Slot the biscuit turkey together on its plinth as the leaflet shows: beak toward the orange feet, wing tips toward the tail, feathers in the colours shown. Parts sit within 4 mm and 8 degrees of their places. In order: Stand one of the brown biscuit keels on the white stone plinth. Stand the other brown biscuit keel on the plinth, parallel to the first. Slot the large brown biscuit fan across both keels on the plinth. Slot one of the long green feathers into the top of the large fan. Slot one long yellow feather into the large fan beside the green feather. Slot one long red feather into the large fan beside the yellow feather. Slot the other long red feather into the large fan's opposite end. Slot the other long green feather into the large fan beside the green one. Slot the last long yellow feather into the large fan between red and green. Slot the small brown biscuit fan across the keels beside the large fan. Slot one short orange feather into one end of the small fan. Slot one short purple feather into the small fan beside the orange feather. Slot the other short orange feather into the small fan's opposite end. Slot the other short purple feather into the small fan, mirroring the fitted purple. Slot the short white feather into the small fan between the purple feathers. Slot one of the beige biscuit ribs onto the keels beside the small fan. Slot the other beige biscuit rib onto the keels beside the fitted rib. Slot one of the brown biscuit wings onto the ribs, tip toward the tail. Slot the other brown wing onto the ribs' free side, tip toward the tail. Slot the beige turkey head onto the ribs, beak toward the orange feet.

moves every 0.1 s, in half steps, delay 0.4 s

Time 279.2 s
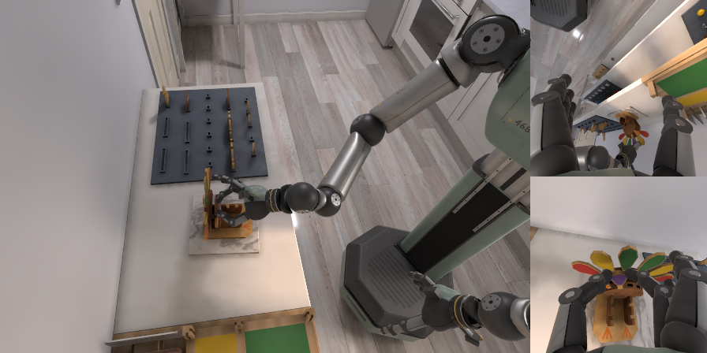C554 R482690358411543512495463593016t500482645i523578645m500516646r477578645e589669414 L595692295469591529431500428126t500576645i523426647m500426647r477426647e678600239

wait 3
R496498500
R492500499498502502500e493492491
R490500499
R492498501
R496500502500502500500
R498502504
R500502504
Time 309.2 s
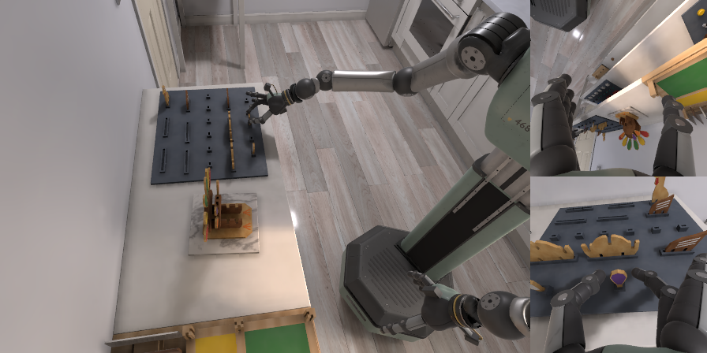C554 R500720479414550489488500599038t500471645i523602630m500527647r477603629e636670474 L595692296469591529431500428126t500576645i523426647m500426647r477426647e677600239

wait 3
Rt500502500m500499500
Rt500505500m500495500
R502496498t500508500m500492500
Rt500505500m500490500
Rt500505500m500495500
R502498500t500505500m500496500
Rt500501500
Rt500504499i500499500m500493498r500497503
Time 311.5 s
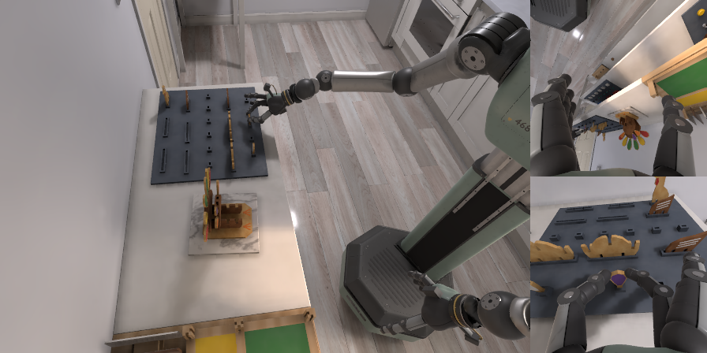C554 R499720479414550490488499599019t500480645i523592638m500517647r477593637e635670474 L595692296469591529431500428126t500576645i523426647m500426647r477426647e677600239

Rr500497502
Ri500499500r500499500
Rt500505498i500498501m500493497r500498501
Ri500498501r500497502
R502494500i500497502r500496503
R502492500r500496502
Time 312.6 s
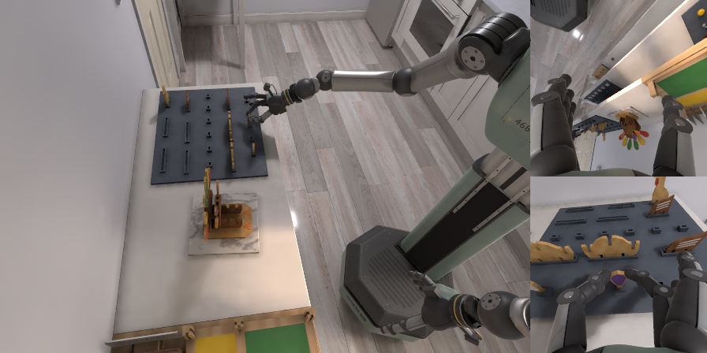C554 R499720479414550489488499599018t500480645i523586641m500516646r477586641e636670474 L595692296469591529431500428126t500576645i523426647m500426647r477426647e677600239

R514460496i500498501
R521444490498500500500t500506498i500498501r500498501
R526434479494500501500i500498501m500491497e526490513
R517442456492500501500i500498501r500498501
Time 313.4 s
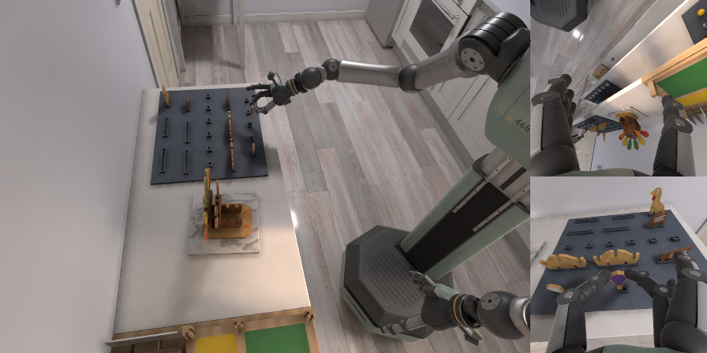C554 R503705477414550489488501599018t500480645i523582643m500516646r477582643e641668477 L595692296469591529431500428126t500576645i523426647m500426647r477426647e677600239

R491476418490502501500i500498501r500498501
R491476417490502499500e479516472
R491474415490502499500
R491474415490502501500
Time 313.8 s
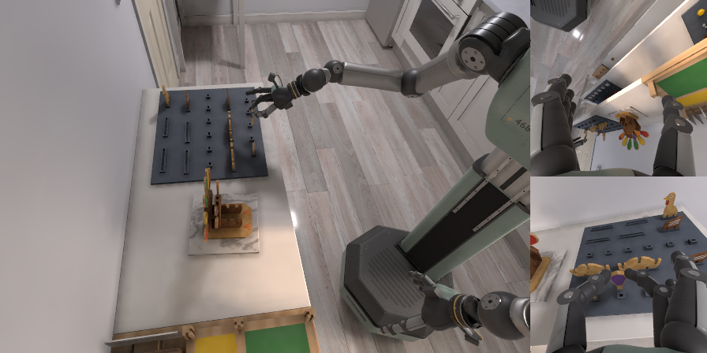C554 R502698461414549486489509599018t500480645i523580644m500516646r477580644e641672473 L595692296469591529431500428126t500576645i523426647m500426647r477426647e677600239

R491478417488502501500
R491482417490502501500
R488482413490502501500e472516461
R488486411490502499500
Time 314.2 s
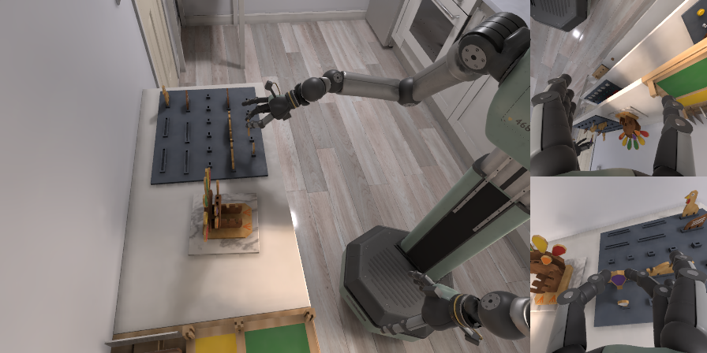C554 R499693443414548484491516598018t500480645i523578645m500516646r477578645e636676466 L595692296469591529431500428126t500576645i523426647m500426647r477426647e677600239

R488490413490502499500
R488494413492502501500
R486494413492502501500
R487494415490502501500e469506455
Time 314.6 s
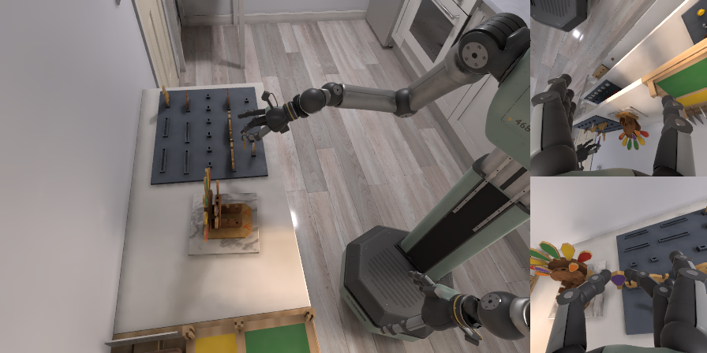C554 R496689424413546482493524597017t500480645i523578645m500516646r477578645e632680457 L595692296469591529431500428126t500576645i523426647m500426647r477426647e677600239

R485494417490502501500
R483498421492502501500
R482498426492502499500
R474502445
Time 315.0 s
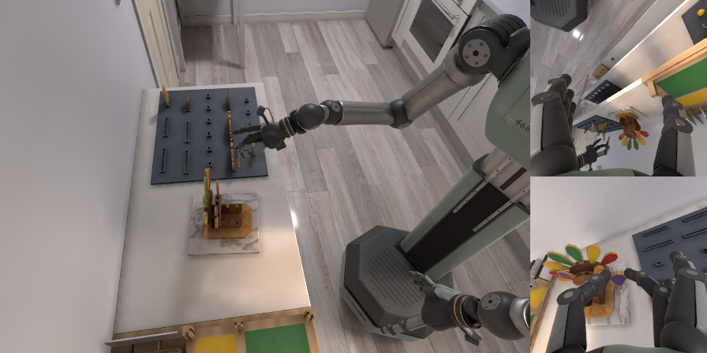C554 R493688405413545481495531595017t500480645i523578645m500516646r477578645e626683446 L595692296469591529431500428126t500576645i523426647m500426647r477426647e677600239

R464504466498500500500e459492472
R466506482
R471506493
R486502498
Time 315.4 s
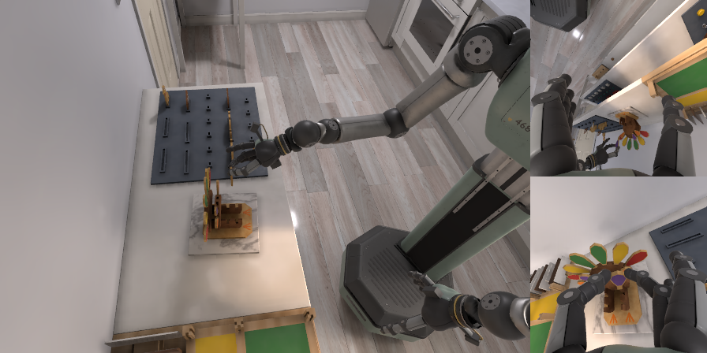C554 R488688387413544479496537593017t500480645i523578645m500515646r477578645e619684436 L595692296469591529431500428126t500576645i523426647m500426647r477426647e677600239

R496498500
hold
hold
hold
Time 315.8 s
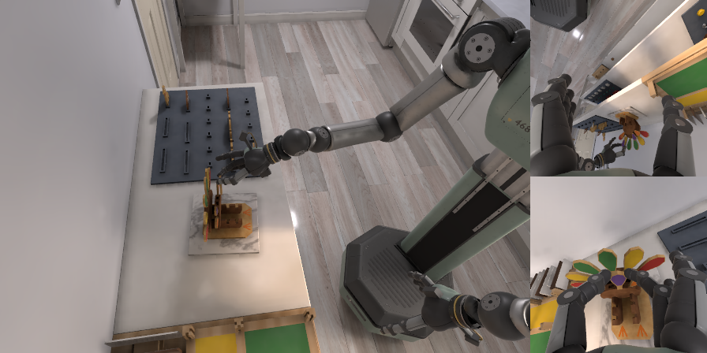C554 R481689382413544478496538593017t500480645i523578645m500515646r477578645e612682432 L595692296469591529431500428126t500576645i523426647m500426647r477426647e678600239

hold
R502500502
R502500504
hold
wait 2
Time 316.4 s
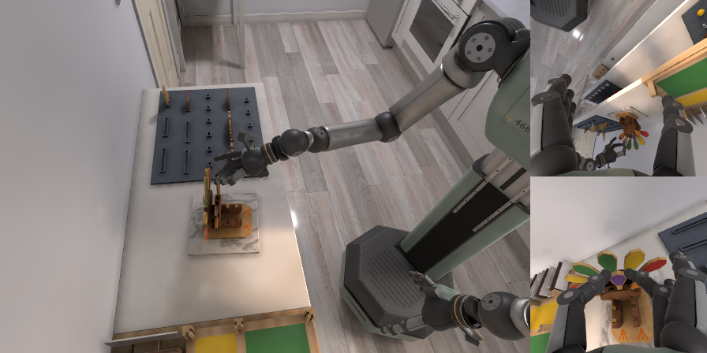C554 R480689382413544478496538593017t500480645i523578645m500515646r477578645e612682431 L595692295469591529431500428126t500576645i523426647m500426647r477426647e678600239

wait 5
R502498500
R498500498500502500500
R494502497502504502500
R494504497
R496504496
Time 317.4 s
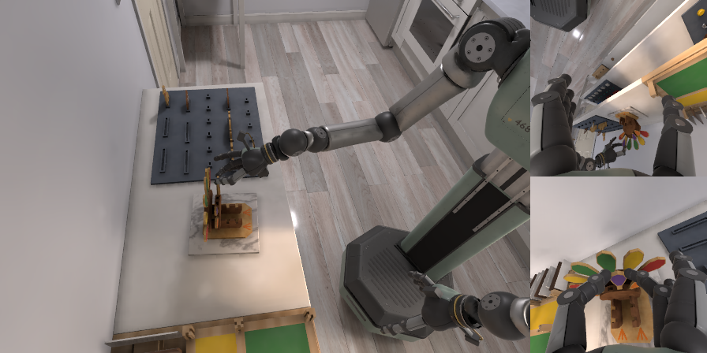C554 R480690382413544478496538593017t500480645i523578645m500515646r477578645e612682432 L595692296469591529431500428126t500576645i523426647m500426647r477426647e678600239

R500506496
R502506498
R504504500
R504502500
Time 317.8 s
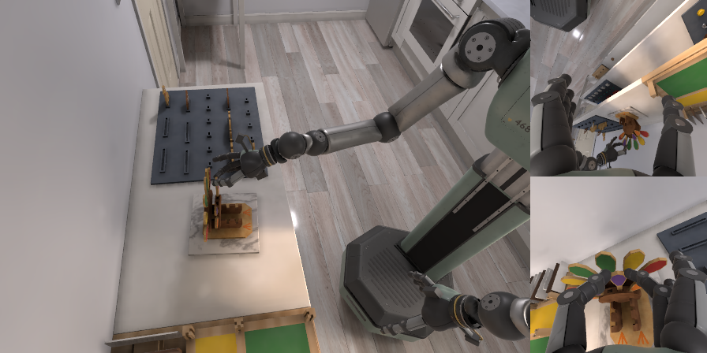C554 R478691382412543480497537593017t500480645i523578645m500515646r477578645e611682431 L595692295469591529431500428126t500576645i523426647m500426647r477426647e678600239

R504502500
R502502500
R502502498
R502502498
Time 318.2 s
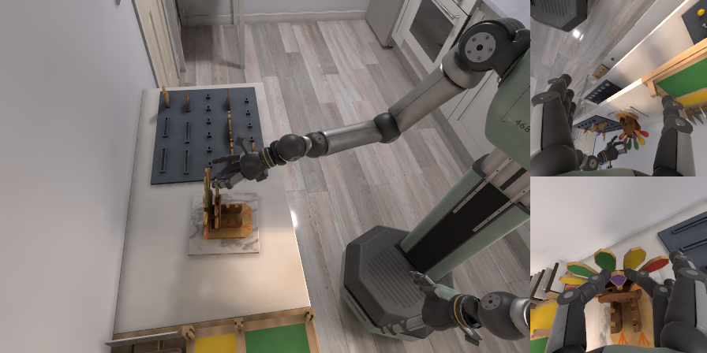C554 R478692381412543480497537593017t500480645i523578645m500515646r477578645e611682430 L595692296469591529431500428126t500576645i523426647m500426647r477426647e678600239

R502504498
R502506498
R502506498
R502506498
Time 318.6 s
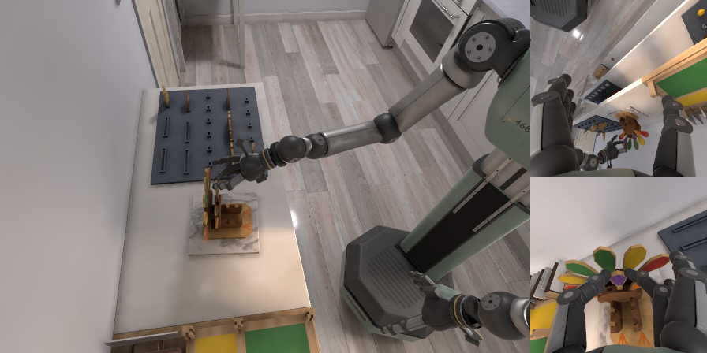C554 R478693381412543480497537593017t500480645i523578645m500515646r477578645e611682430 L595692296469591529431500428126t500576645i523426647m500426647r477426647e678600239

R502506498
R502506498
R502504498
R504504500
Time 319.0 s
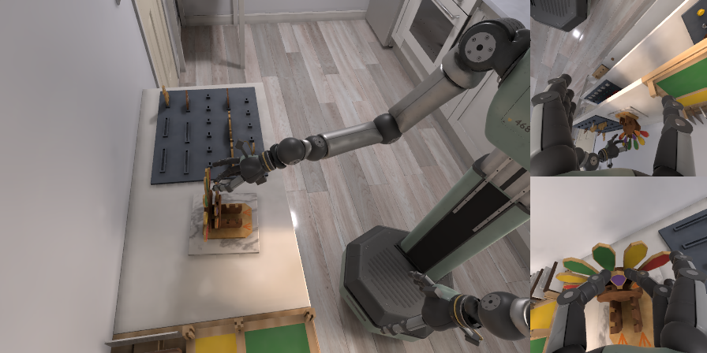C554 R478695380412543480497537593017t500480645i523578645m500515646r477578645e611682429 L595692296469591529431500428126t500576645i523426647m500426647r477426647e678600239

R504502500e496496502
R504502500
R502500500
hold
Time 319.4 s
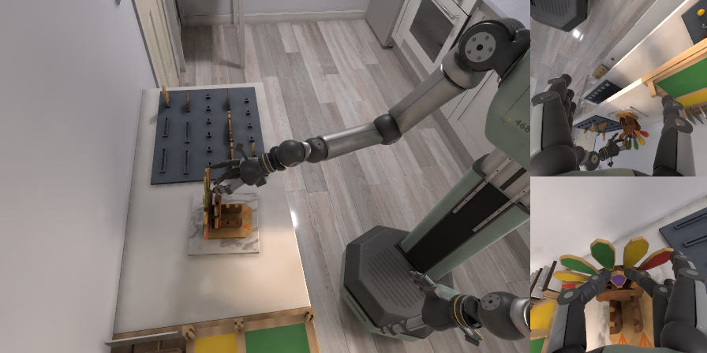C554 R478696379412543480497537593017t500480644i523578645m500515646r477578645e611682429 L595692296469591529431500428126t500576645i523426647m500426647r477426647e678600239

hold
hold
hold
hold
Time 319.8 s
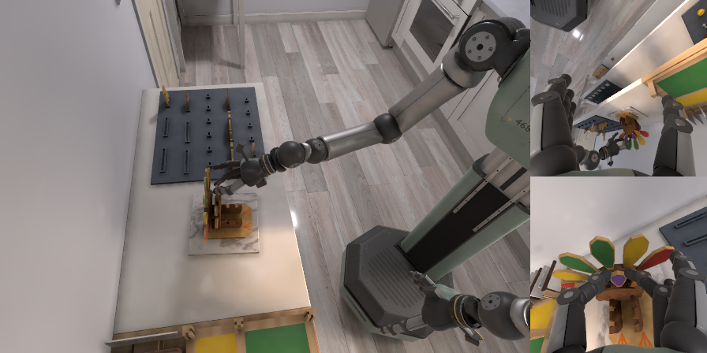C554 R479697379412543480497537593017t500480644i523578645m500515646r477578645e611682429 L595692296469591529431500428126t500576645i523426647m500426647r477426647e678600239

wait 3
Rt500505499m500492498
Rt500502499m500497499
Rt500499500m500501500
hold
Rt500499500
Rt500499500m500501500
Rt500497500m500502500
Rt500497500m500502500
hold
Rt500499500i500510495m500502500r500510495
Rt500501500i500515491m500502500r500516491
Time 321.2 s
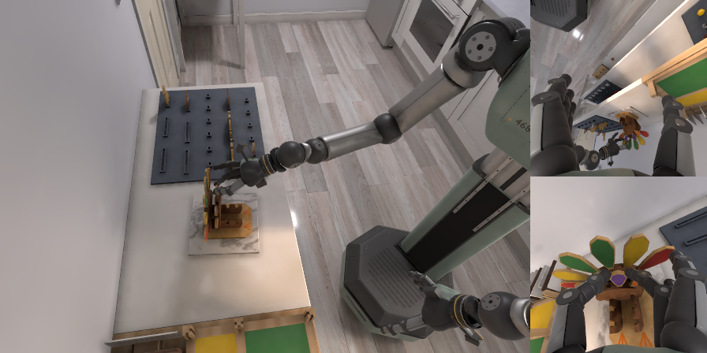C554 R479697379412543480497537593022t500479645i523578645m500518647r477578645e611682429 L595692296469591529431500428126t500576645i523426647m500426647r477426647e678600239

Rt500501500i500515491r500519488
Ri500513491r500513491
Ri500510492r500509493
Ri500507494r500505495
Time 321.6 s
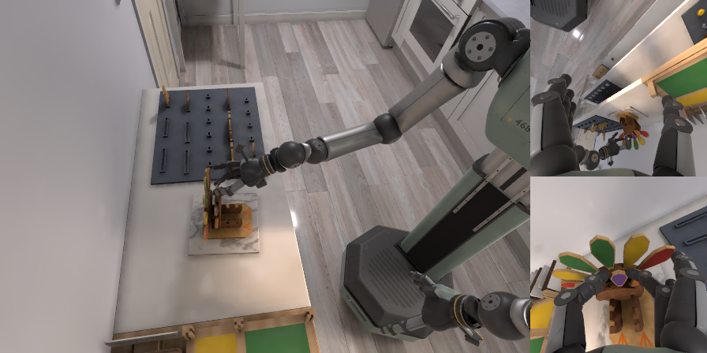C554 R479697379412543480497537593026t500476645i523583643m500520647r477583643e611682429 L595692295469591529431500428126t500576645i523426647m500426647r477426647e678600239

Ri500505496r500504497
R517490504
R533482508
R551476521502500500500
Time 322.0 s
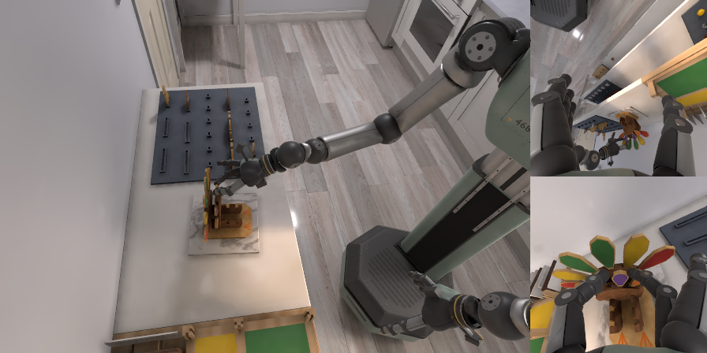C554 R479697379412543480497537593026t500477645i523599632m500521647r477600632e611682429 L595692295469591529431500428126t500576645i523426647m500426647r477426647e678600239

R560474536506498499500e539508542
R558482556512496499500
R548492571516496498500
R541498582518496498500e535492565
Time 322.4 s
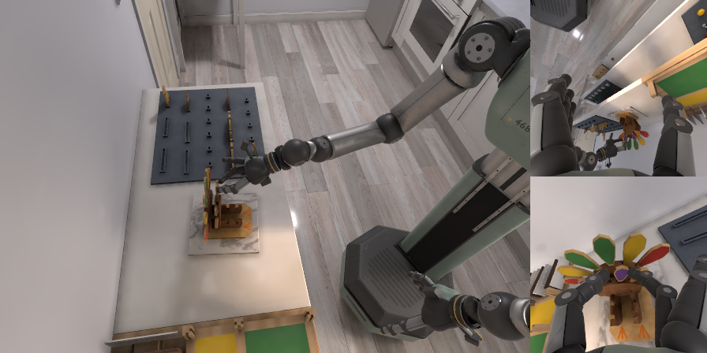C554 R483695380412543480497537593026t500477645i523603629m500521647r477603629e614683431 L595692295469591529431500428126t500576645i523426647m500426647r477426647e678600239

R541500584520494498500
R543508584520494498500
R545516580516496498500
R545522576514496498500e548484555
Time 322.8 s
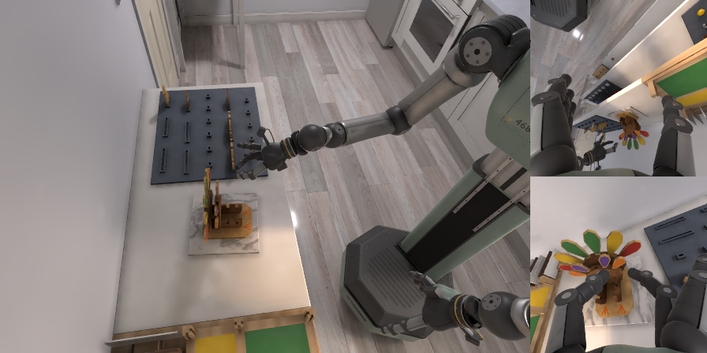C554 R495692393413546483496528596026t500477645i523603629m500521647r477603629e624684441 L595692296469590529431500428126t500576645i523426647m500426647r477426647e678600239

R546530573512496499500
R544534574512496499500
R542536572512496499500e549476543
R540532572512498499500
